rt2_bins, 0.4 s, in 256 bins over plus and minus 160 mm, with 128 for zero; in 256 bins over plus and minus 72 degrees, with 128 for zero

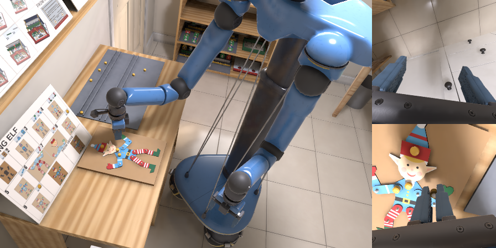R 580 -212 61, 0 0 -100, -33 -94 0, 13. L 407 303 28, 3 1 -100, -26 97 0, 94. Base. Camera 964 578 1120, -47 -49 -74, -80 58 13

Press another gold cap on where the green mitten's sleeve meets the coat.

0 127 155 117 128 128 138 255 128 128 128 128 128 128 0 128 128 128
